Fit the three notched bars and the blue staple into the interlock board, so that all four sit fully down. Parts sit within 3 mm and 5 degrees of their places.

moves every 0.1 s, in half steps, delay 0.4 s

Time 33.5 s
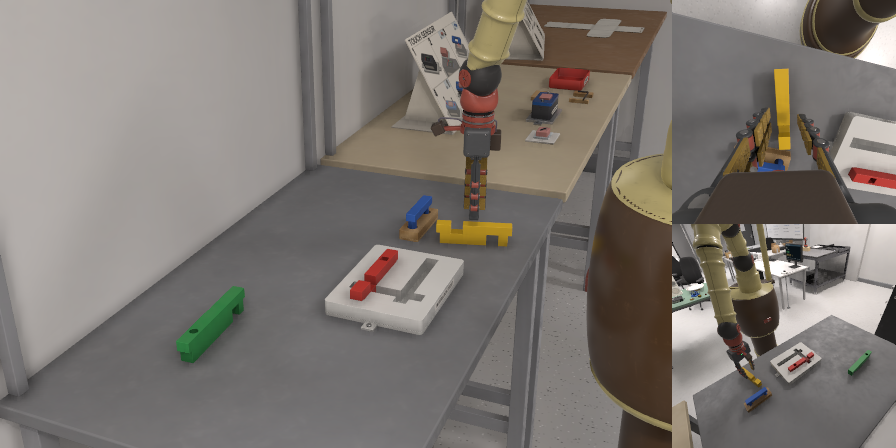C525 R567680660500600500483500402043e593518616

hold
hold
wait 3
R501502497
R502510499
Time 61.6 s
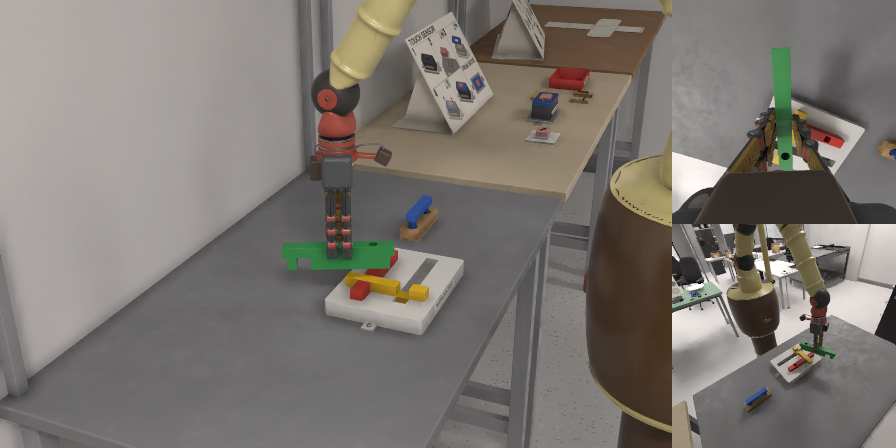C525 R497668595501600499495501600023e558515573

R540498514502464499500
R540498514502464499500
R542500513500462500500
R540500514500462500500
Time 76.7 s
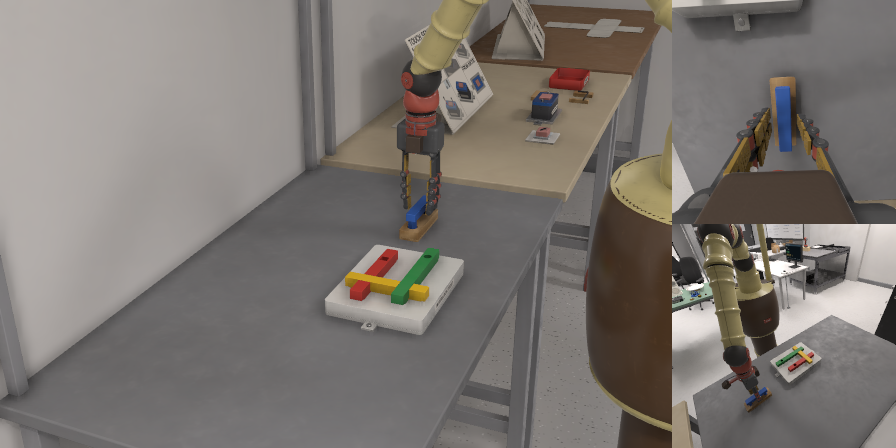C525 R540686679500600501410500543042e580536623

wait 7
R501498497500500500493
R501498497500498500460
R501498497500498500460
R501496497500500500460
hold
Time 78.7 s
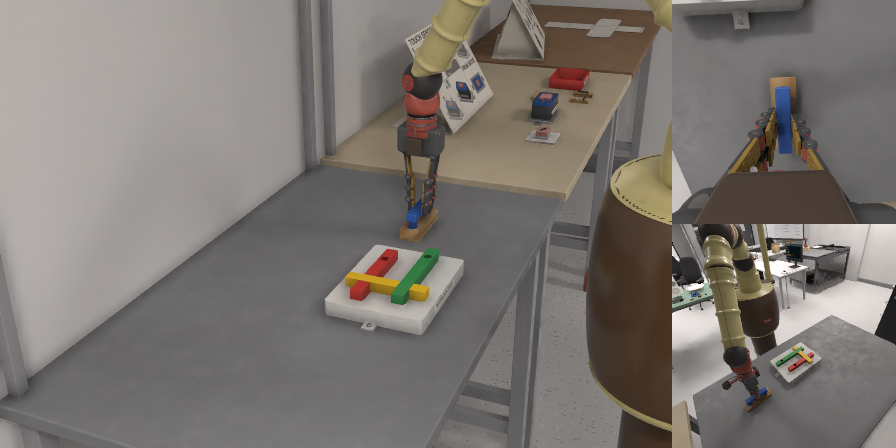C525 R540687679500600501409499542022e580536623

hold
hold
R502496496
hold
R502494496
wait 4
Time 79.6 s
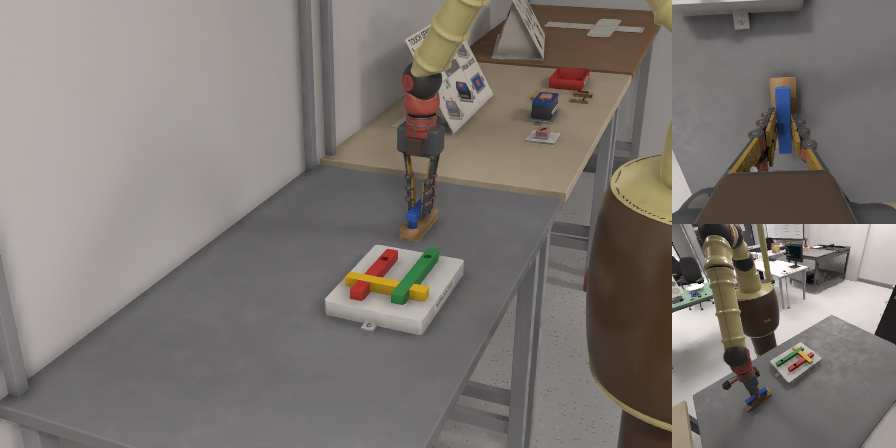C525 R540687679500600501409499542021e580536623

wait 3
R501484497
R502470499
R502452499
R504442495
R500436493
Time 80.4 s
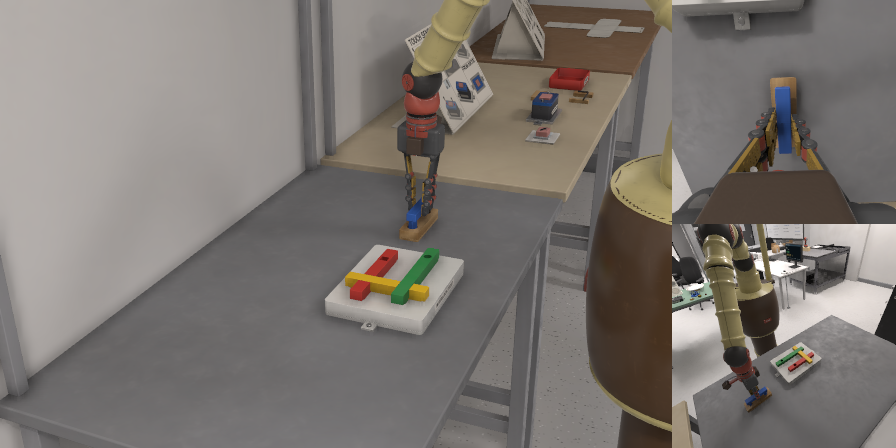C525 R540686679500600501409499542021e580535623

R498442487
R495454470499508498500
R490466456500516500500
R490478444500524500500
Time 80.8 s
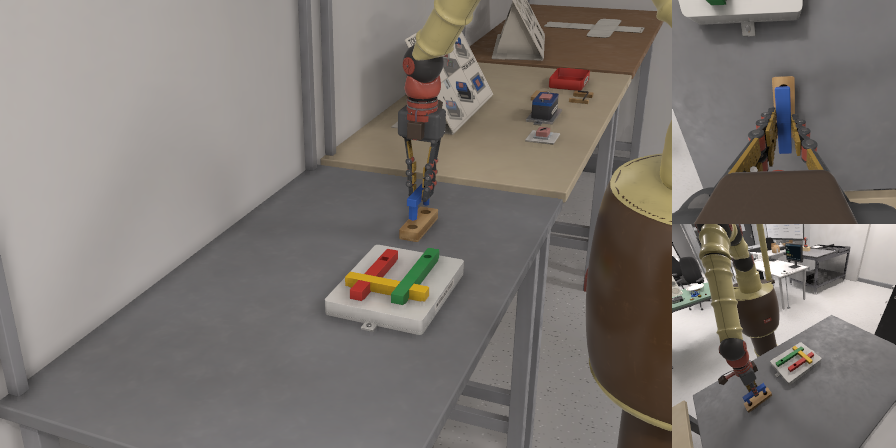C525 R540675678499600501409499542021e582527620

R490484440500530500500
R490488440499532498500
R488490441497534499500
R488494438498534501500
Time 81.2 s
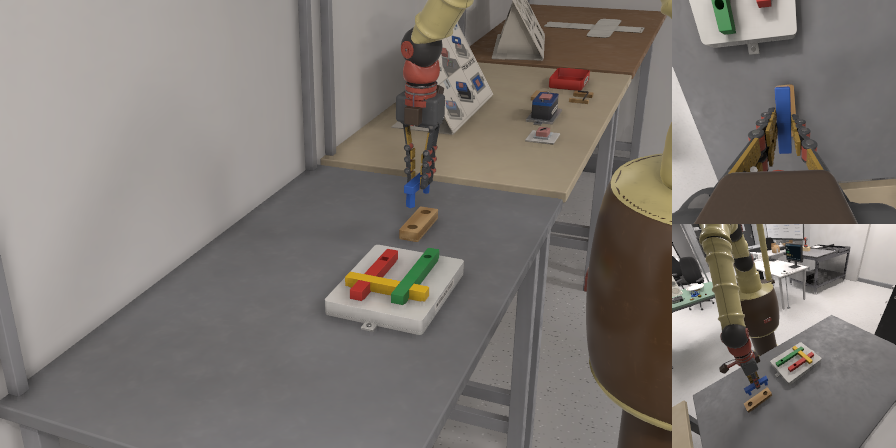C525 R538668672500600502413499549021e582521616

R488496438498534501500
R490496440500534500500
R490498440500534500500
R488498438500534500500
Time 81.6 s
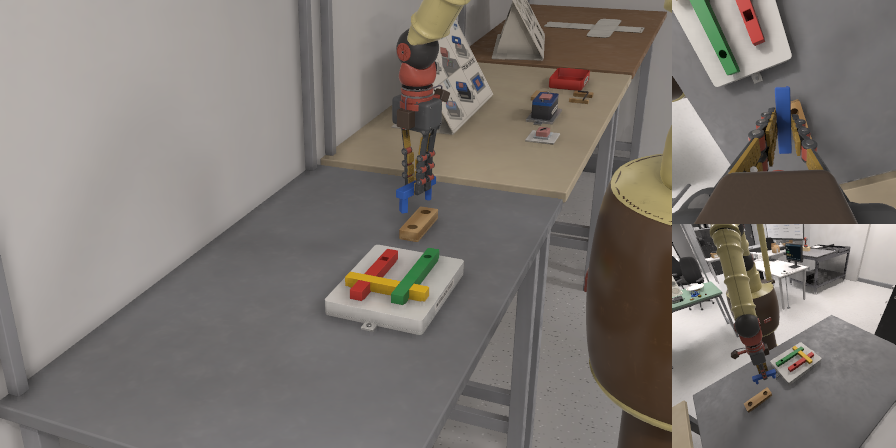C525 R535666659500600501428500569021e581516609

R488498438498532501500
R488498441498532501500
R491502442498534501500
R491504442497534499500
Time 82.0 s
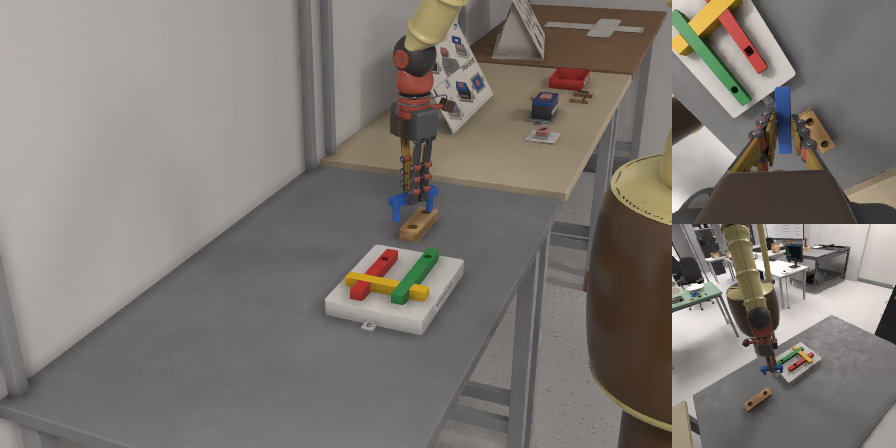C525 R532667645501600501451499587021e578512601

R491504442500534500500
R489508443500532500500
R491514446498528501500
R494518458498518501500
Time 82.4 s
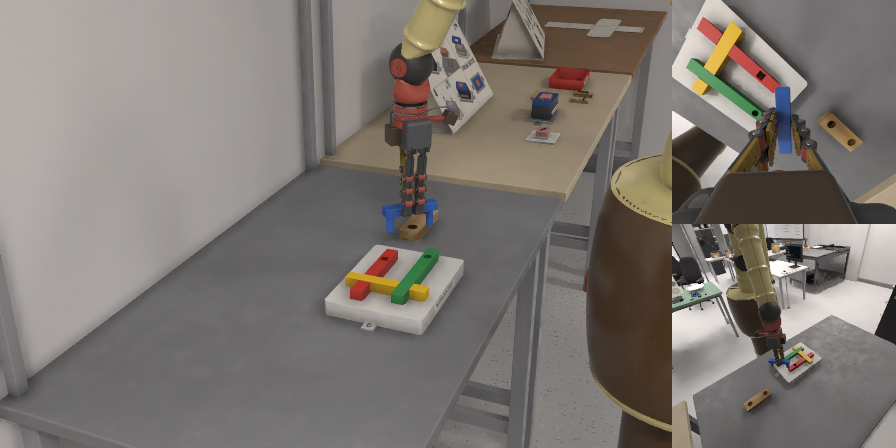C525 R530668632501600500475500597021e575511595

R496516472
R500508486
hold
hold
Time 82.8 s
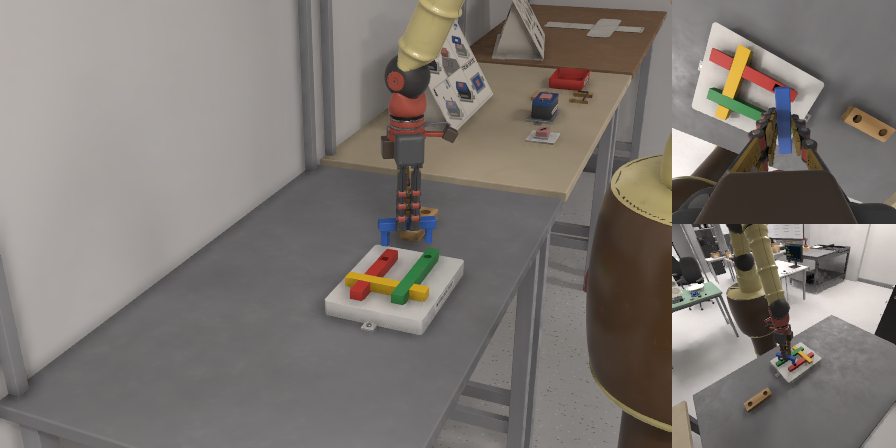C525 R527670622501600500494500600021e573511591

hold
hold
R503498501
hold
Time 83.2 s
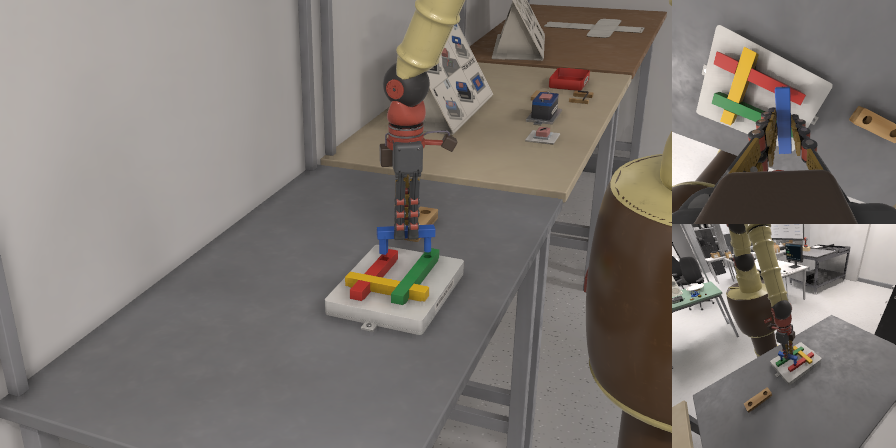C525 R527672619501600500495500600021e571512589

R501498502
hold
R503496501
hold
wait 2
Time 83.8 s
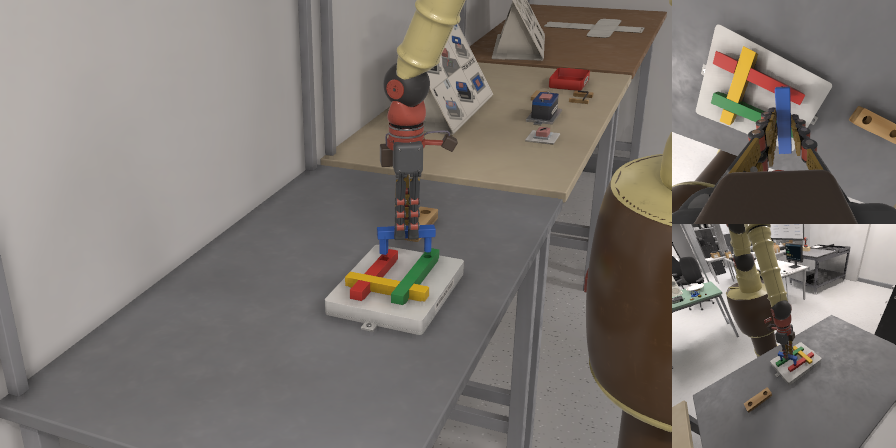C525 R527672620501600500495500600021e571512590

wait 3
R502498499
R502500499
R503502501499500503500
R503504501
R504504499501500504500
R504504499
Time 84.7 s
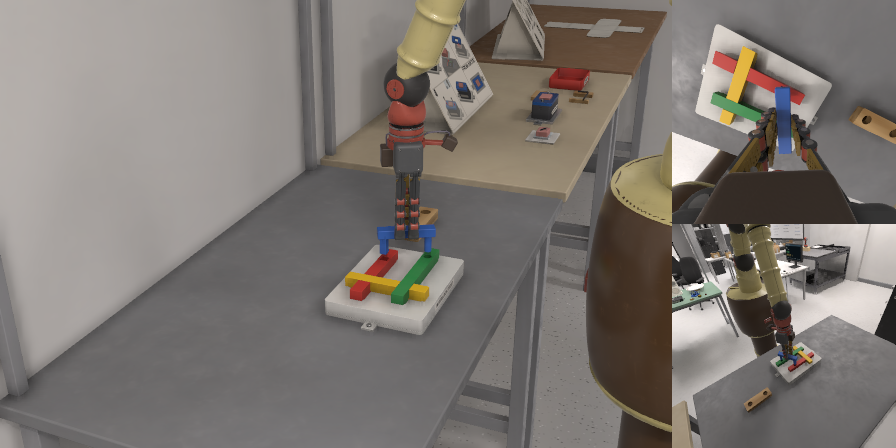C525 R527673620501600500495500600021e571512590

R504502499499500503500
hold
R502500499
R502498499
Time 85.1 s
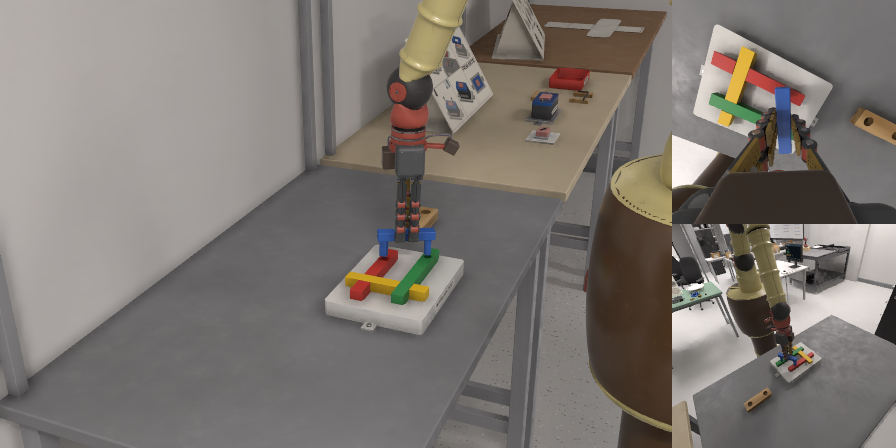C525 R527674620498600500495500600021e571513591

hold
hold
hold
hold
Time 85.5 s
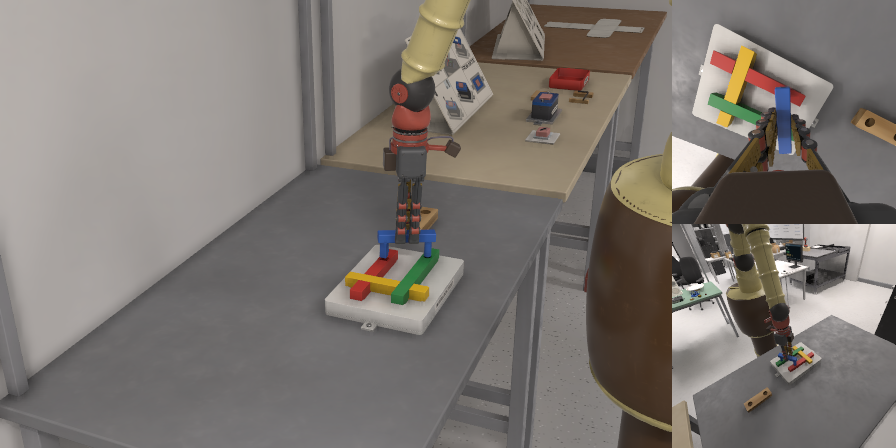C525 R527675620498600500495500600021e571513591

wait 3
R502498499
R502500499
R502502499
R502502499
hold
R504498499
hold
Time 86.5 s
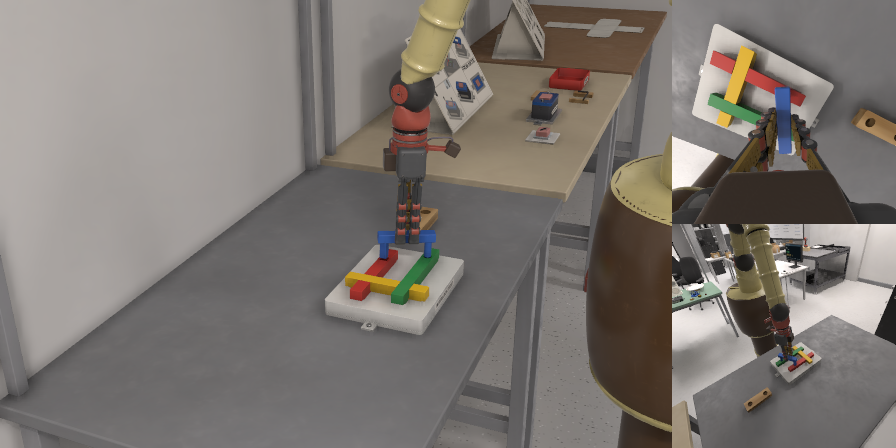C525 R527675620498600500495500600021e571514591

hold
hold
hold
hold
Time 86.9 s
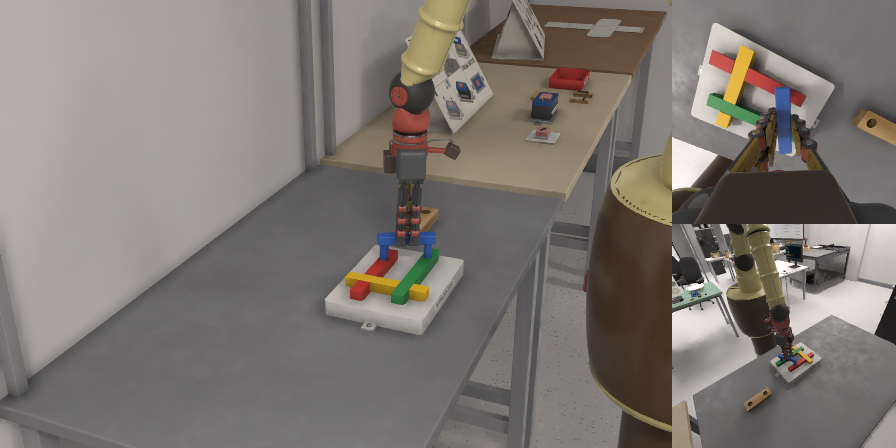C525 R527676620498600500495500600021e571514591

hold
R502496499
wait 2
R502498499
hold
R502500499
R502502499
R502504499
hold
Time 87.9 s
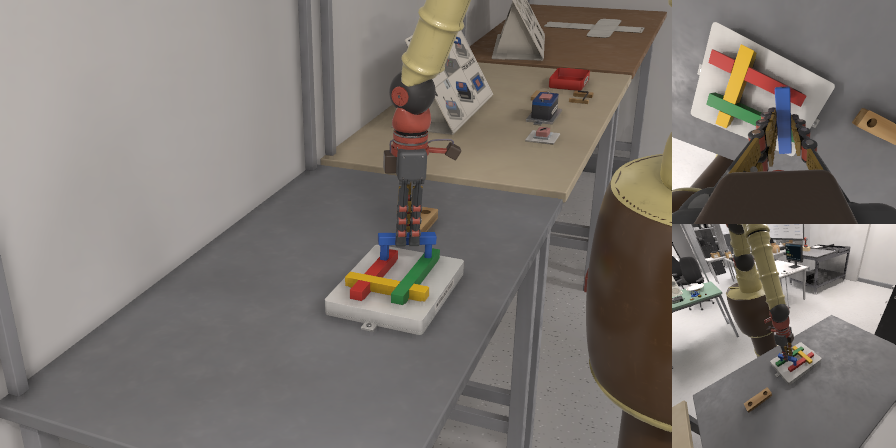C525 R527676620498600500495500600021e571514591

hold
R502498499
hold
hold
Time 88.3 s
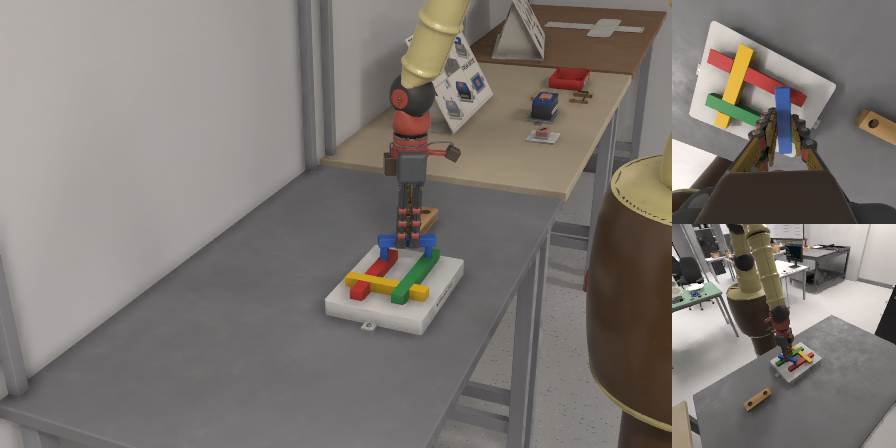C525 R527677620498600500495500600021e570515592

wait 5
R501498502
R501502502500498500500
R502504499501498497500
R502506499
R502506499
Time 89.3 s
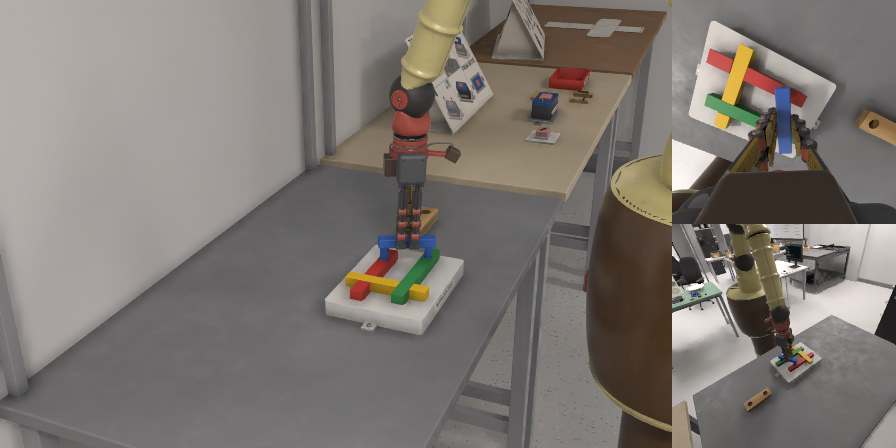C525 R527678620498600500495500600021e570515592

R502508499
R502508499500500500500
R502508499
R502508499
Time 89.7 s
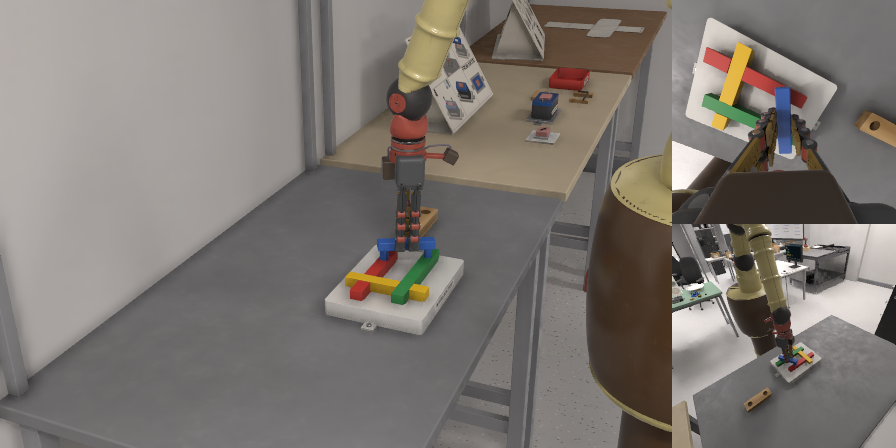C525 R527680620499600500494500600021e569517592

R502508499
R502506499
R502506499500500500500
R502504499
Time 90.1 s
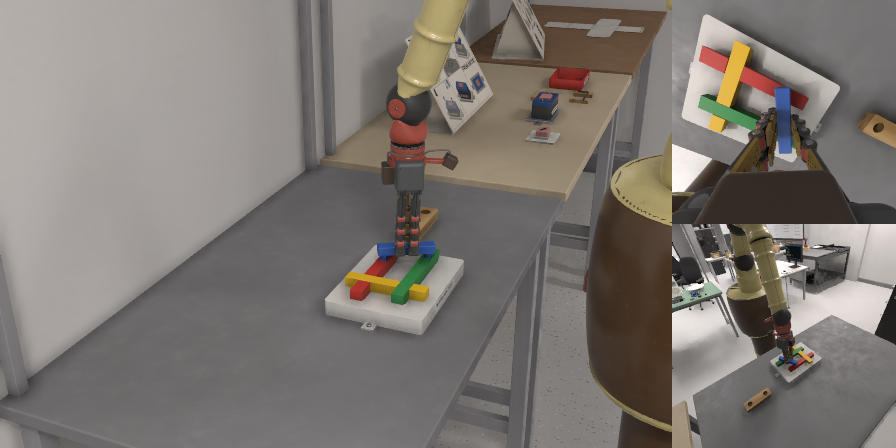C525 R527682620499600500494500600021e568519593

R502504499
Re484510508
hold
hold
